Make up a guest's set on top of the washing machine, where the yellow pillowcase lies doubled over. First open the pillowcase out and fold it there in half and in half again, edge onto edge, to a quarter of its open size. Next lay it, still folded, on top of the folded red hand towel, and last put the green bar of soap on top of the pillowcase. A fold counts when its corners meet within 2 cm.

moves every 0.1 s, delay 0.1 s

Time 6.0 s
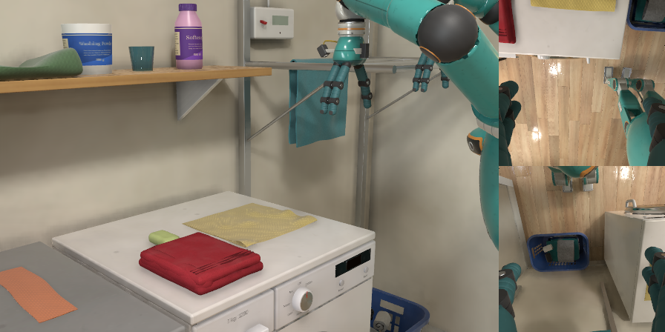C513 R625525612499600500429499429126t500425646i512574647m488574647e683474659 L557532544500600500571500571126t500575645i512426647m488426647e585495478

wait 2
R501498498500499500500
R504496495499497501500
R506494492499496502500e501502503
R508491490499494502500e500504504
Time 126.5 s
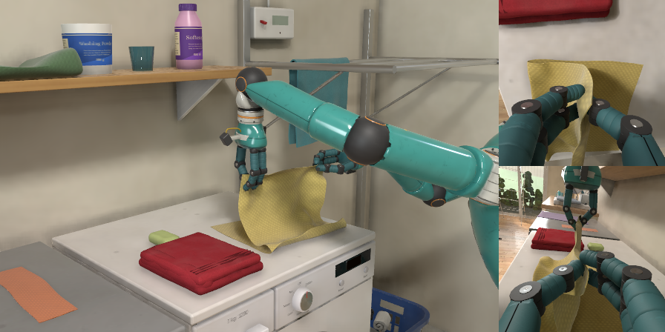C513 R547577587417509445445476580000t500494646i512506647m488507648e648613654 L502579553496600506440493579000t500505647i512495647m488496648e559545505

hold
hold
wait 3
R507488492504499503500 L506487491502500501500
R514475484508498507500e493487503 L514475483504500503500
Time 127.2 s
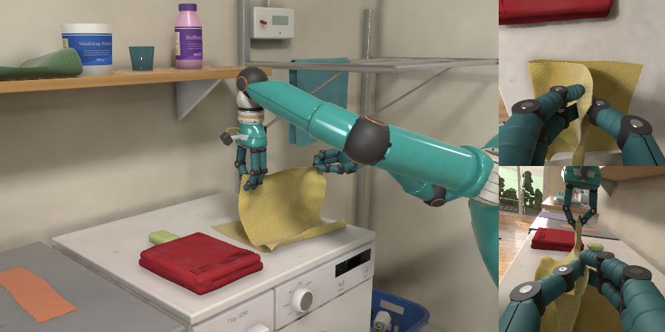C513 R547577587417509445445476580000t500494646i512506647m488507648e647612653 L502578553496600506440492579000t500505647i512495647m488496648e560545503

R519471478509497508500 L518471477505500504500
R519476478510497508500 L519475476504500503500
R519481477510496508500 L519480476504500502500
R519486476509496508500 L519485476504500502500
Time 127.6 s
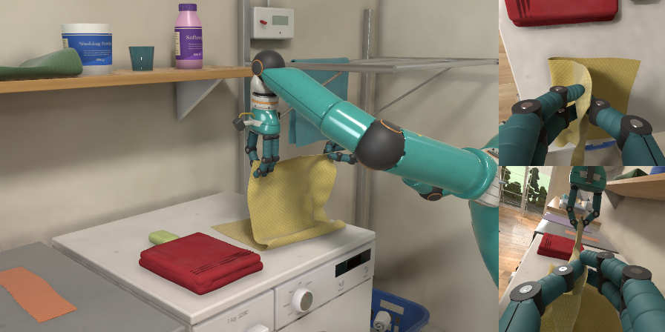C513 R555565578418507443446458573000t500494646i512506647m488507648e644607654 L510566544490599513440484579000t500505647i512495647m488496648e565546491

R522490474508496508500 L521490474504500502500
R523494472508495508500 L522493472503500502500
R524496472508495508500e496495497 L523495471503500502500e517512472
R523497472508495507500 L523497471503500502500e520510472
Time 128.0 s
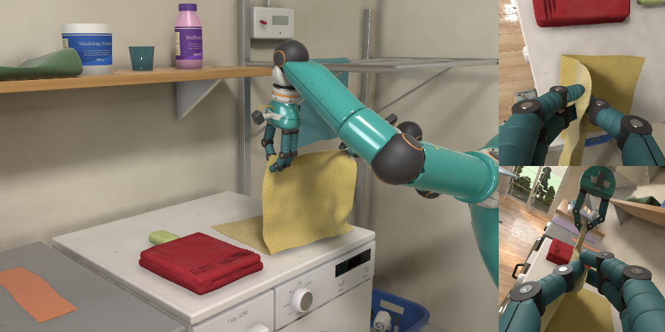C513 R565561566421504438448443563000t500494646i512506647m488507648e642605651 L519562533486597518441477578000t500505647i512495647m488496648e572551479

R522499474507495506500 L522499473503500501500e523506473
R521503475506495506500 L520503475502500501500e527501473
R519510478505496505500 L519510477502499501500e531501472
R518517479504496503500 L518516477e532505473
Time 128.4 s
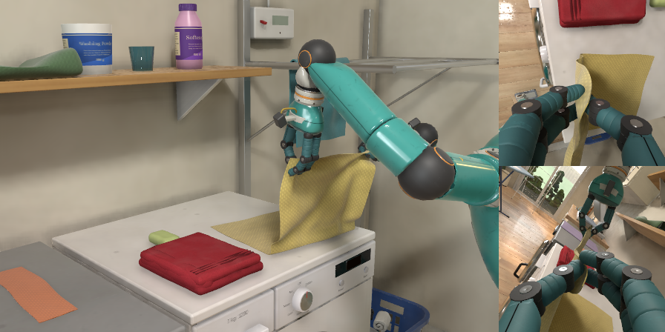C513 R574562555425503434450432553000t500494646i512506647m488507648e641605649 L528563522484596522442473576000t500505647i512495647m488496648e583553468

R516520482503496503500 L515519480501499501500
R512519486503496503500 L512518485
R505513494501498501500 L506511493
R499505502499501499500 L498503501498500498500
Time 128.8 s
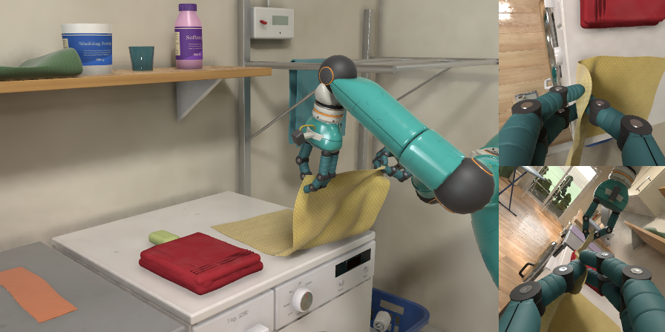C513 R580570548429503430450427547000t500494646i512506647m488507648e643610647 L534570515482596523441471575000t500505647i512495647m488496648e592557461

R492499511497503497500 L490496511496501497500
R487496518495504495500 L485492518495501496500
R484495521494505494500 L484491520495501496500
R484494521494505495500 L484491520496500497500
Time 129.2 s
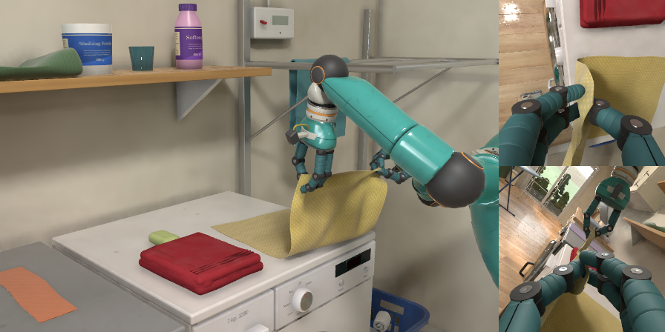C513 R576569553426503433449433553000t500494646i512506647m488507648e643611647 L530568520487598518441478577000t500505647i512495647m488496648e583551468

R485493520495504496500 L485491518498500498500
R486492519496504497500 L486491516
R487490518497504497500 L487491515
R488490517497503497500e498492507 L489492514
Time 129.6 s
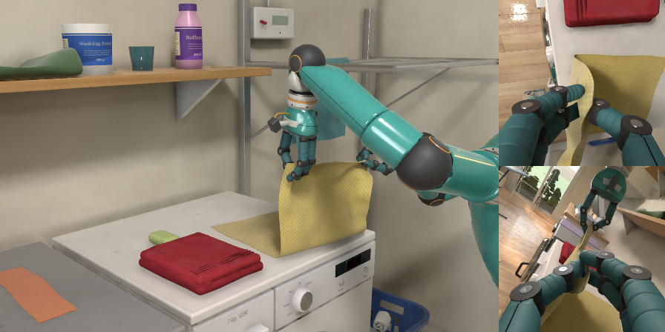C513 R570566560422504438449439561000t500494646i512506647m488507648e643610648 L524565527490598515440482578000t500505647i512495647m488496648e575548477

R492494511e499494506 L493495509
Re500498503
R500499502499501500500
hold
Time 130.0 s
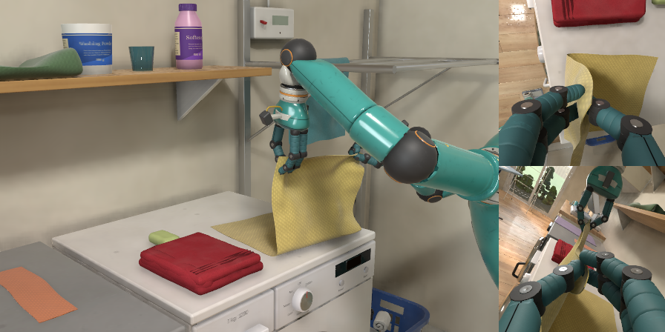C513 R567564564421504439449441563000t500494646i512506647m488507648e643609649 L521563530490598515440482578000t500505647i512495647m488496648e573547479

hold
hold
hold
hold
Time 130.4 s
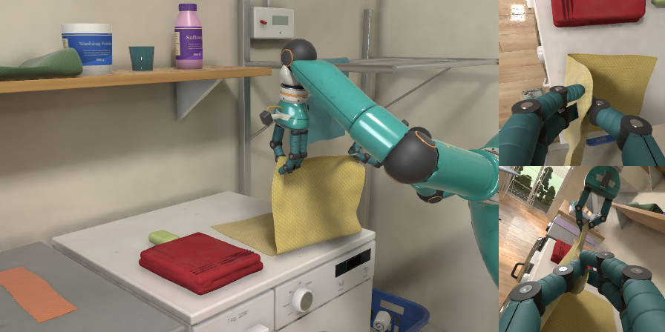C513 R567564564420503440449442564000t500494646i512506647m488507648e643609649 L521563530490598515440482578000t500505647i512495647m488496648e573548479

hold
hold
hold
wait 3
R494502508498500498500 L493502508499500500500
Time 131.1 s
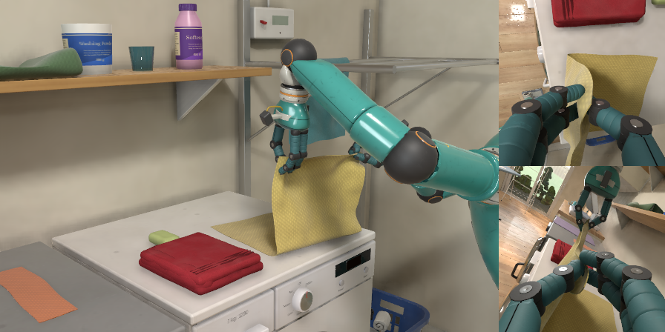C513 R567564564420503440449442564000t500494646i512506647m488507648e643609649 L521563530490598515440482578000t500505647i512495647m488496648e573548479

R488504515496501496500 L487504516
R486506518495501495500 L484507519
R487506517495501495500 L485508518499500499500
R488507516495501495500 L486508517
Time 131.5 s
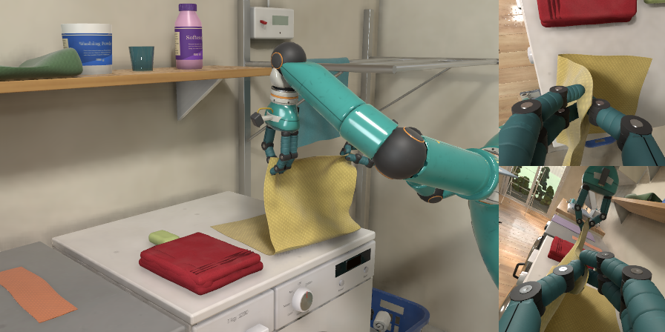C513 R561566571420505440447450568000t500494646i512506647m488507648e644609651 L515565537491599514440483579000t500505647i512495647m488496648e568546486

R488509515495501496500 L486510517499500499500
R489510515495502496500e505503506 L486512516498499499500
R489511515496502496500e504502507 L487512515497499499500
R490513514496501496500 L488513514497500499500
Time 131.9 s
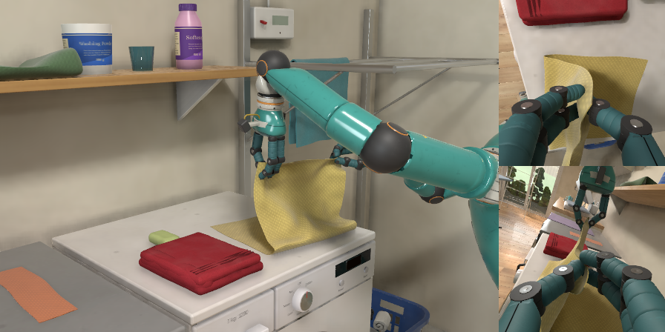C513 R556570577419506442445458572000t500494646i512506647m488507648e646610654 L509570544493599511440487579000t500505647i512495647m488496648e564546493

R490515514496501496500 L488515515498500499500
R490516513497502496500 L488517514498500498500
R490518513497502496500 L489519513497500498500
R491520512496501497500 L490520513497500499500
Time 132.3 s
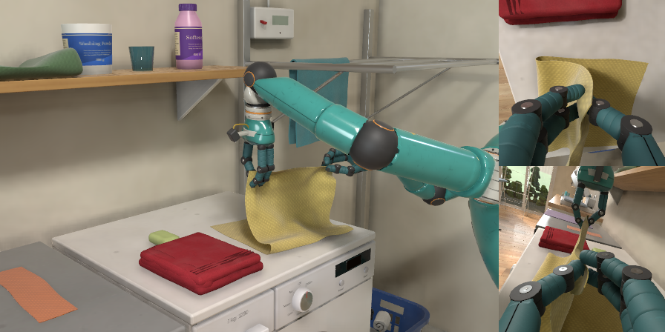C513 R551577582418508444444465576000t500494646i512506647m488507648e648613655 L504578550496600507440492579000t500505647i512495647m488496648e560546501

R492520511496501497500 L491519511498500499500e496497513
R496513507 L494512507499500499500
hold
hold
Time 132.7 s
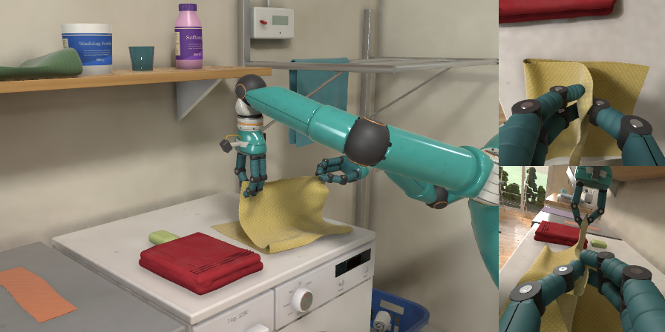C513 R549583586418509444444470577000t500494646i512506647m488507648e650615655 L502583554497600505440494580000t500505647i512495647m488496648e559545504

R500500500
R500500500
hold
hold
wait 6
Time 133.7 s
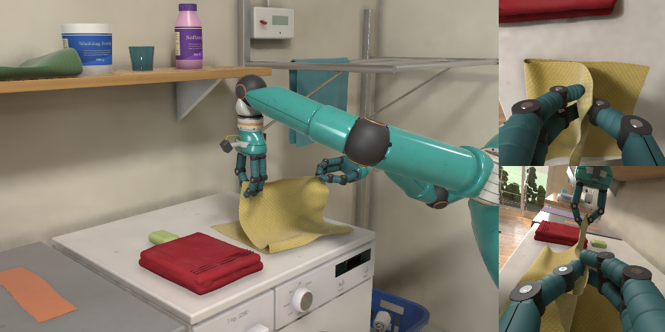C513 R549583585418509444444469577000t500494646i512506647m488507648e650615655 L502583553497600505440494579000t500505647i512495647m488496648e559545504

R495508507498501497500 L494507506
R490515513496502495500 L489515512
R488518516495502494500 L487519515
R488517516495502494500 L488518514
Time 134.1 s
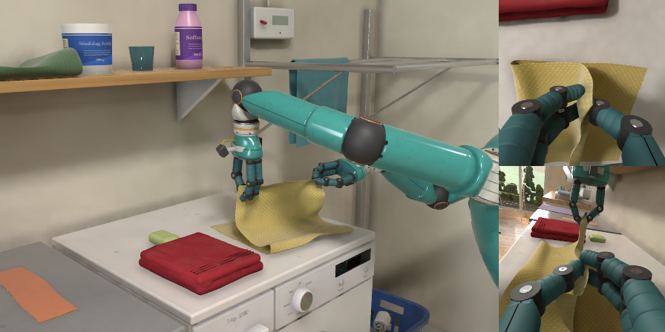C513 R546588589417511445444476580000t500494646i512506648m488507648e651616655 L498588558497600505440494579000t500506647i512495647m488496648e557545509

R489516515495502494500 L489516513
R489516514495502494500 L489515513
R489516514495502494500 L489515512
R490515514495503494500 L490515512
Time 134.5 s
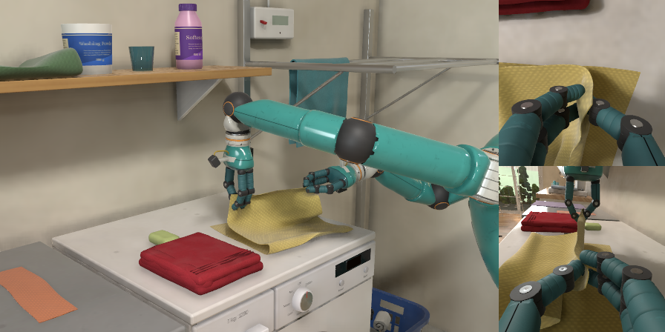C513 R540595595417515447445488582000t500494646i512506648m488507648e651616656 L494595563497600505440495579000t500505647i512495647m488496648e555547517

R491513513495503494500 L490514511501500501500e498499515
R491513511495503493500 L490513511501500502500
R491512511496503493500 L491512511501500502500
R491511511495503494500 L492513510501500501500
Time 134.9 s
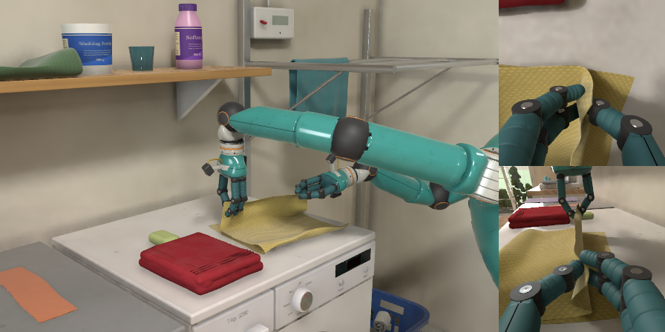C513 R536601601416520449448499585000t500494646i512506648m488507648e650616655 L489601568496600506440493579000t500505647i512495647m488496648e554547523

R491510511495504494500e498497500 L491512509502500501500
R492511510495504493500e497497500 L492511509502500501500
R493510510495503493500 L493511509
R493509509496503494500 L493510508501500501500
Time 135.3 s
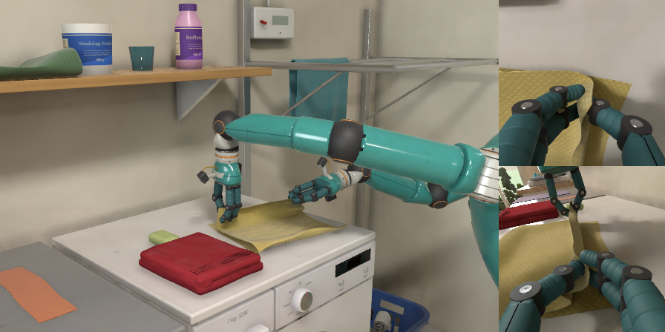C513 R532606605416524452453511588000t500494646i512506648m488507648e649615654 L486606572495600508440490579000t500506647i512495647m488496648e553550529

R496505505498502496500 L495506505
hold
L500500500
hold
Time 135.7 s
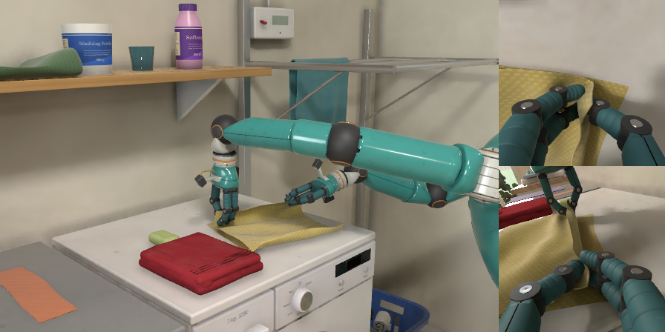C513 R531607606416526453455514588000t500494646i512506648m488507648e649614654 L485608574494599509440489579000t500506647i512495647m488496648e553551530

hold
R499500502 L499500501
R499500503t500509495i500493496m500492496 L498499502t500490494i500506497m500507495
R499500504t500496498i500504498m500504498 L498499503t500503498i500495499m500495498
R499500504t500486499i500512499m500512499 L498499502t500514499i500486500m500485499
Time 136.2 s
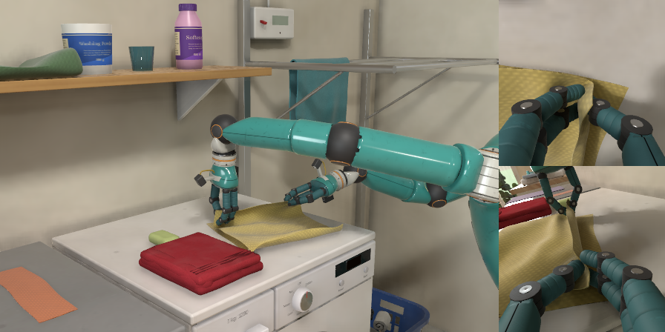C513 R531607607416526453455514588000t500493645i512507647m488507647e648614654 L484607574494599509440489579000t500506646i512494646m488495647e553551532

R499499503t500485500i500514499m500513499 L498499502t500516499i500485500m500484499
R499499503t500488501 L498499503
R498500503t500495500i500505500m500505500 L499499504t500505500i500495500m500495500
R498500503t500499500 L499499503
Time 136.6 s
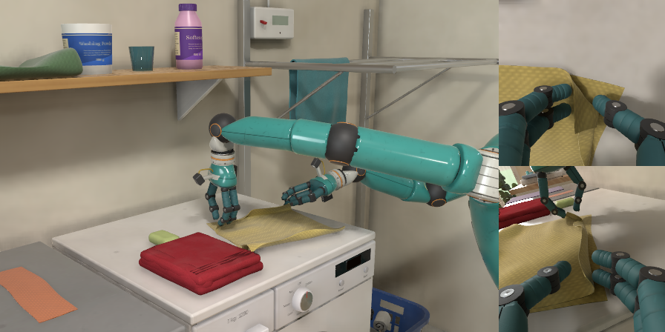C513 R530607609416526453455514588024t500479645i512520646m488520646e648613655 L483607575494599509440490579024t500521645i512480646m488480646e553552535

hold
R501499501t500495500i500505500m500505500 L499499500501500501500t500504500i500495500m500495500
R508497506 L499491500502500502500
R516494512 L500481500504500503500t500504500
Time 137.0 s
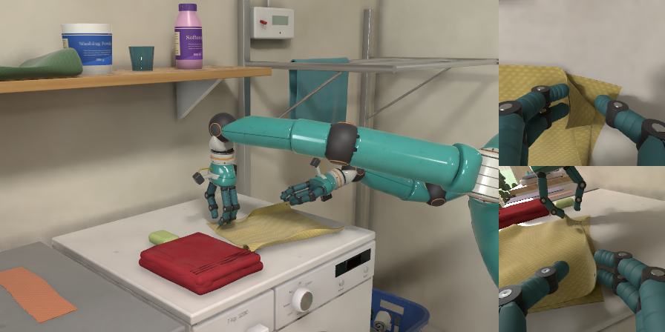C513 R531606610416526453455514588031t500475645i512523646m488523646e649614656 L483605576493599510440488579031t500524645i512477646m488477646e553551534

R521491515t500494500i500506500m500506500 L502476500505500503500t500506500i500494500m500494500
R522490514 L504476499505501503500i500496500m500496500
R524491511504498504500t500495500i500505500m500505500 L510479498502504502500t500509500i500491500m500491500
R526490509508496507500 L517482498498508500500t500504500i500496500m500496500
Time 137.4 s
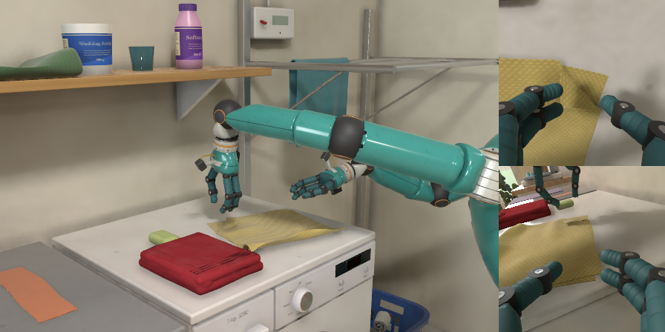C513 R541602616415525453454510588042t500469645i512529646m488529646e656617663 L485595575489598516443480580043t500531645i512471646m488471646e554546526

R529490507511495509500t500499500 L523483498496511498500t500510500i500489500m500489500
R532490506513495511500e524502522 L527483497495513498500t500504500i500496500m500496500
R532490505513495511500 L530483496494514498500t500511500i500489500m500489500
R532489505513495511500 L530483496494513498500t500504500i500496500m500496500
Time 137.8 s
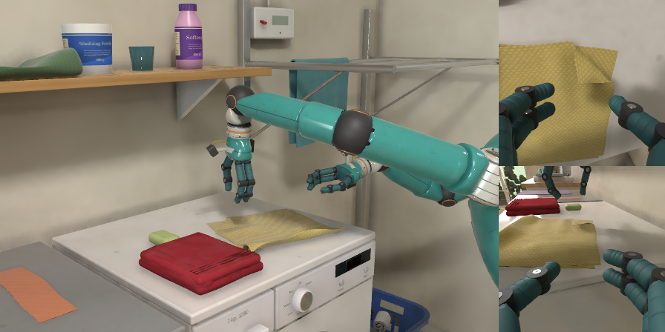C513 R554598619415521451448487585045t500468645i512530646m488530646e666618672 L496588574493599510458488590060t500539645i512462646m488462647e556542520

R532490505513495510500 L530484496494513497500t500510500i500489500m500489500
R530491505512495510500 L528485496494513497500t500509500i500490500m500490500
R519494503507497506500 L517490497496508498500t500508500
hold
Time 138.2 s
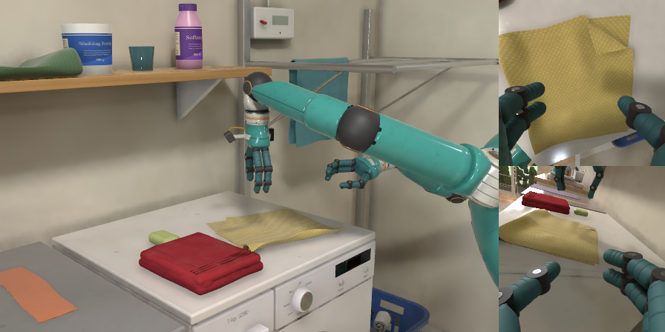C513 R566594621416518449447467578045t500468645i512530646m488530646e675618679 L508582573497600503473496596082t500550646i512451647m488451647e558540516

R500500500500499500500
hold
R500500500
L500500501500499500500t500494500i500504500m500504500
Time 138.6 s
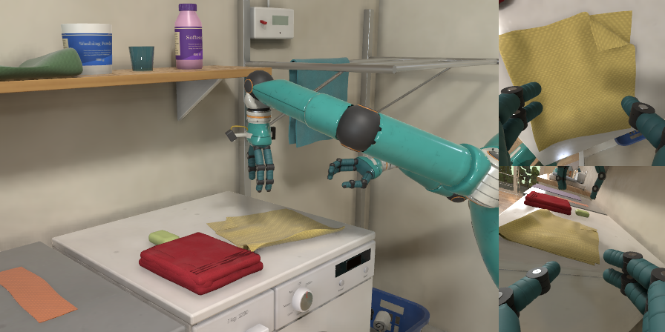C513 R566594621416518449446467577045t500468645i512530646m488530646e675617679 L508582573498600503474496596084t500551646i512450646m488450647e558540516

L497504502500493500500t500486500i500512500m500512500
L495509503500486499500i500512500m500512500
L494511502500482499500t500493500i500512500m500512500
L493511502500482500500t500495500i500512500m500512500
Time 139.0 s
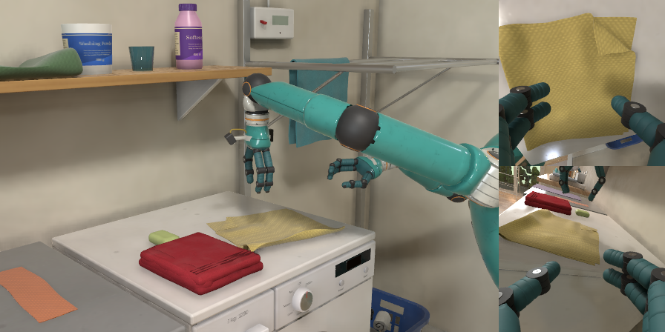C513 R566594621416518449446467577045t500468645i512530646m488530646e675617679 L506585573498600503457497590060t500539646i512462647m488462647e557540518

L493510503500482500500t500489500i500512500m500512500
L494510503499482499500t500488500i500512500m500512500
L494510503500482499500t500488500i500512500m500512500
L493510503500482500500t500497500i500501500m500501500e497505507
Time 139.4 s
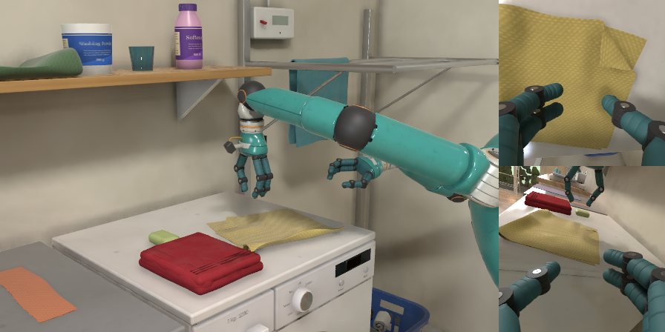C513 R566594621416518449446467577045t500468645i512530646m488530646e675617679 L503589575498600502434497575033t500527646i512476647m488476647e557541521

L493511502500482500500t500495499i500504499m500504499
L493510503500483499500t500496500i500504500m500504500
L494510503500482499500t500495500
L494510503499482500500t500499500i500501500m500501500
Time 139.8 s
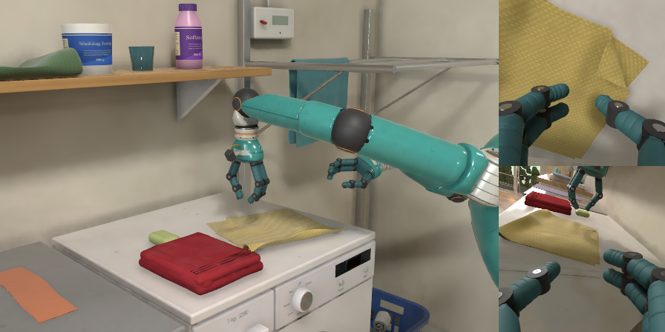C513 R566594621416518449446467577045t500468645i512530646m488530646e675617679 L500594576499600502416499555024t500521646i512480647m488480647e556543525

L493510503500483500500t500493498i500504499m500505499
L493511503500482500500t500499500i500501500m500501500
L493513503500482499500t500496499i500504499m500504499
L493514503500483499500t500501501i500500501m500499501
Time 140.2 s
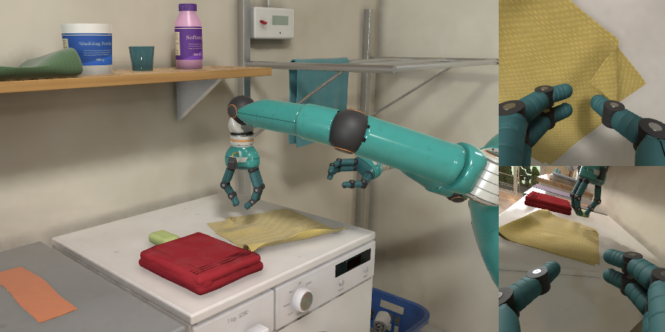C513 R566594621416518449446467577045t500468645i512530646m488530646e675617679 L497599577500600501405500531018t500518645i512482646m488483646e555544529

L494513502500485500500
L497513501500488500500
L498515500
L499515501500498500500
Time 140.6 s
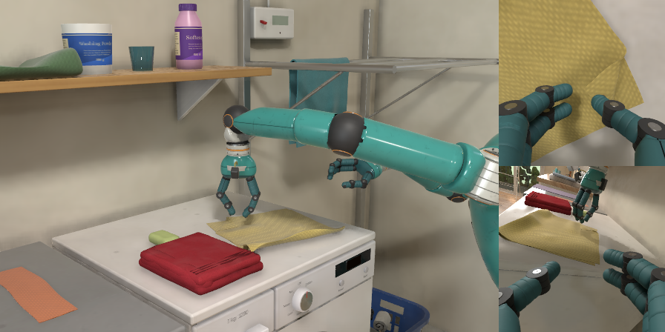C513 R566594621416518449446467577045t500468645i512530646m488530646e675617679 L495605578500600501401500514020t500519646i512482647m488482647e554546531

L500510501
L500504500
L500505500
L500508500
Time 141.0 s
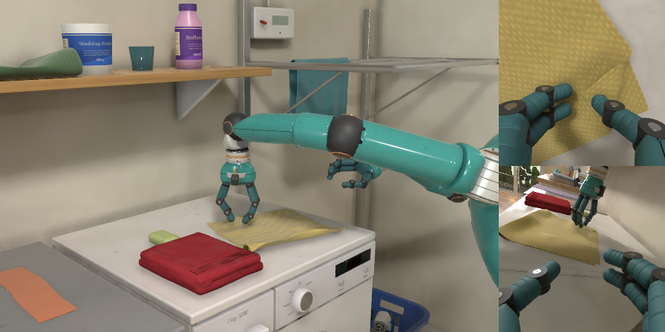C513 R566594621416518449446467577045t500468645i512530646m488530646e675617679 L495608578500600501401500513020t500519646i512482647m488482647e554547531

L500506500
hold
hold
L500502500e499503499
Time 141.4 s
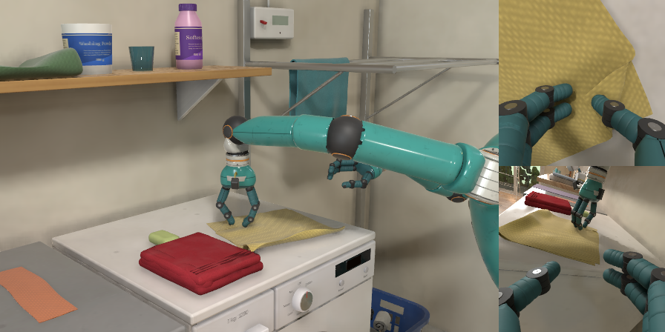C513 R566594621416518449446467577045t500468645i512530646m488530646e675617679 L495610578500600501401500513020t500519646i512482647m488482647e554548531

L500504500e498505499
hold
hold
hold
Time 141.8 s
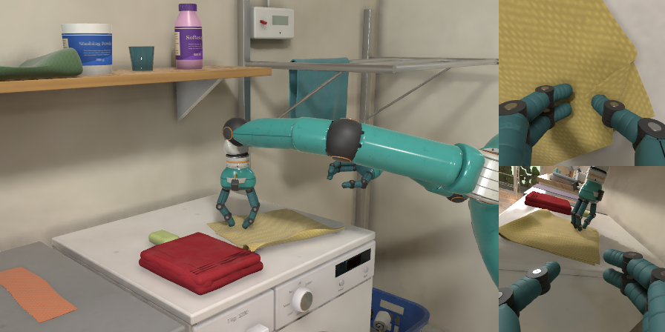C513 R566594621416518449446467577045t500468645i512530646m488530646e675617679 L495611578500600501401500513020t500519646i512482647m488482647e553549530

hold
L500502500
L500503500
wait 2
L498502500t500503500i500497500m500497500
L497502500t500505500i500496500m500496500
L497502501t500507500i500494499m500494499
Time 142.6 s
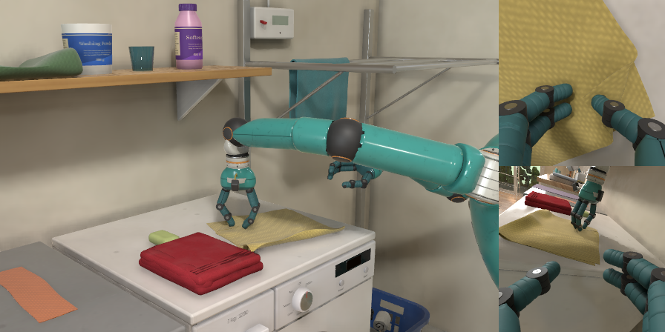C513 R566594621416518449446467577045t500468645i512530646m488530646e675617679 L495611578500600501401500513022t500520645i512481647m488481647e553549531

L497502501t500506500i500494499m500495499
L497502501t500508500i500492499m500492499
L497501500t500510500i500491500m500492500
L497501500t500510501i500492501
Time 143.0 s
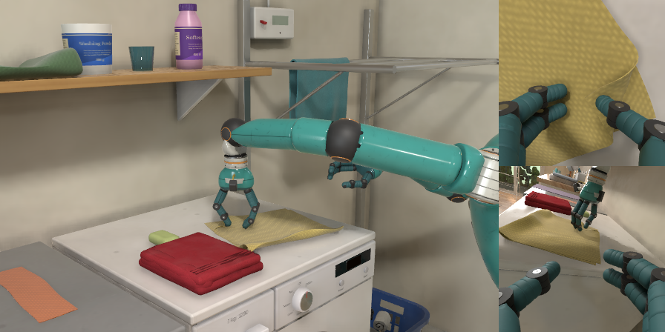C513 R566594621416518449446467577045t500468645i512530646m488530646e675617679 L494611578500600501401500513034t500526645i512474645m488474646e553550532

L497501500t500511501m500496501
L497501501i500498501
L497502501t500510500i500496501m500496501
L497502501i500495501
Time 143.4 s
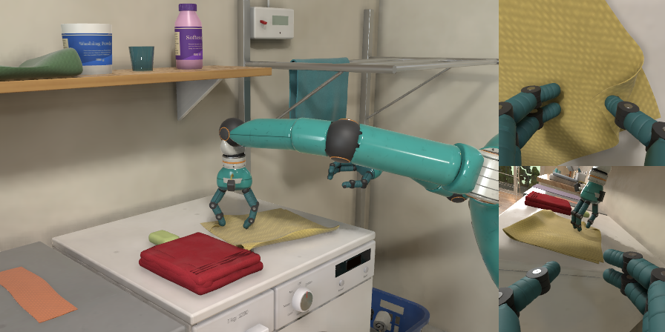C513 R566594621416518449446467577045t500468645i512530646m488530646e675617679 L492611578500600501401500513048t500535645i512469646m488470646e553550534

L497502500t500509500i500493500m500494500
L497502500t500506500i500493500m500494500
L497502501t500506500i500491500m500492500
L497502501i500492500m500493500
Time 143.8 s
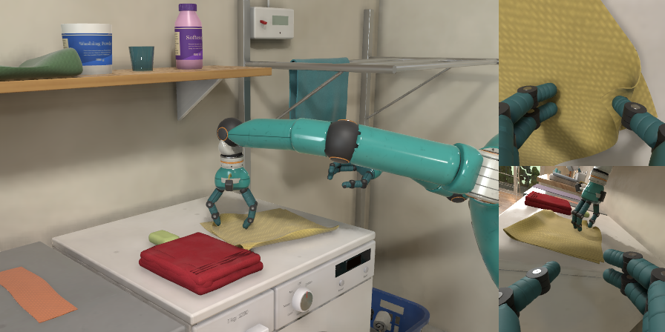C513 R566594621416518449446467577045t500468645i512530646m488530646e675617679 L491611578500600501401500513061t500542645i512465646m488465646e553551536

Lt500502500i500493500m500494500
L499502500t500498500i500502500m500503500
Lt500492500i500509500m500508500
Lt500486499i500513499m500512499
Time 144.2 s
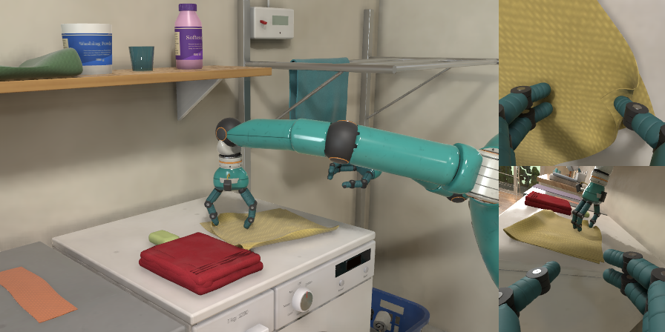C513 R566594621416518449446467577045t500468645i512530646m488530646e675617679 L490611578500600501401500513063t500542645i512461646m488462646e553551537

Lt500487499i500511499m500511499
Li500508499m500508499
Li500506500m500506500
Lt500498500
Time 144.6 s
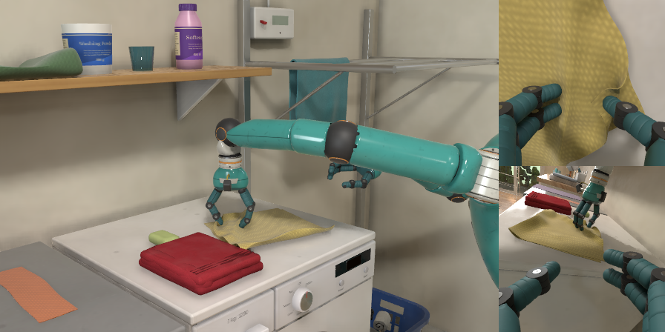C513 R566594621416518449446467577045t500468645i512530646m488530646e675617679 L490611578500600501401500513040t500530644i512473645m488473646e553551537

Lt500500501i500502501
L499501500
hold
hold
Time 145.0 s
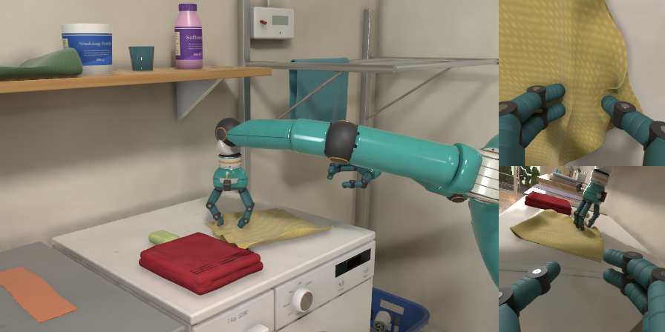C513 R566594621416518449446467577045t500468645i512530646m488530646e675617679 L490611579500600501401500513037t500529645i512475646m488476646e553551537

L499495500500500502500
L498489500501500503500
L498483500502501505500
L499481500503503506500t500503501i500494501m500493501
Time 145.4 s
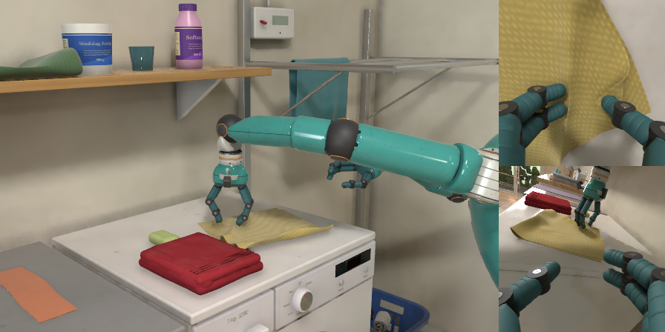C513 R566594621416518449446467577045t500468645i512530646m488530646e675617679 L490607579496600502401495514036t500529645i512475646m488476646e554549534

L500476499504505508500t500510501i500487501m500486501
L500473499504506510500t500503500i500494500m500493500
L501473499503507510500t500507500i500492500m500491500
L504475499503508509500t500503500i500496500m500496500
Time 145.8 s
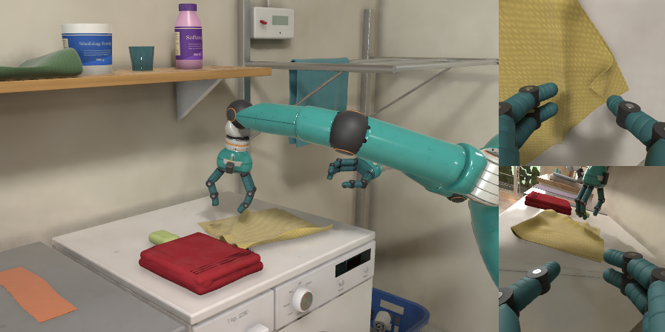C513 R566594621416518449446467577045t500468645i512530646m488530646e675617679 L489596578482598508404481522052t500536646i512466647m488466646e556543524

L507477499501512505500t500507500i500492500m500493500
L510479499498515502500t500503500i500496500m500497500
L511481500497516501500t500507500i500493500m500493500
L512483500497517500500t500504500i500496500m500496500
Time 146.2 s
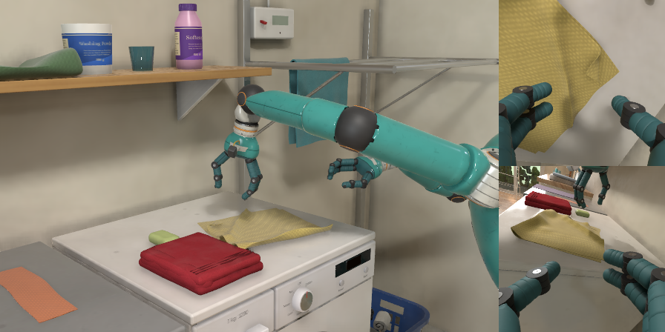C513 R566594621416518449446467577045t500468645i512530646m488530646e675617679 L493586578479597511412476541065t500542646i512459647m488460647e557540518

L512484499496516500500t500507500i500493500m500493500
L513484499496516500500t500504500i500496500m500496500e501500496
L513484499497516500500t500506500i500493500m500493500
L511485499497515500500
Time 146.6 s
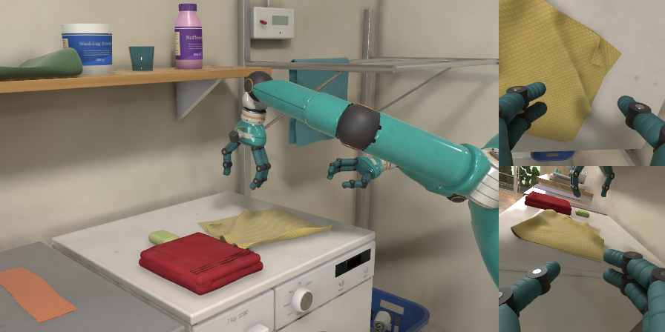C513 R566594621416518449446467577045t500468645i512530646m488530646e675617679 L499579578481598511425478563078t500548646i512453647m488453647e558540516

L507490500498510500500
hold
hold
Lt500501500
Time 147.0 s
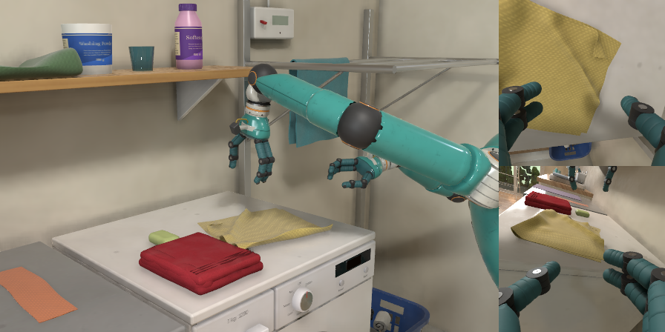C513 R566594621416518449446467577045t500468645i512530646m488530646e675617679 L500577578482598511431480569084t500551646i512450647m488450647e558539516

L501501500500501500500t500504500i500497500m500497500
L503506499499507499500t500512500i500488500m500488500
L505511498498513499500t500518500i500483500m500483500
L505513498497516499500
L505513497497517498500i500493499
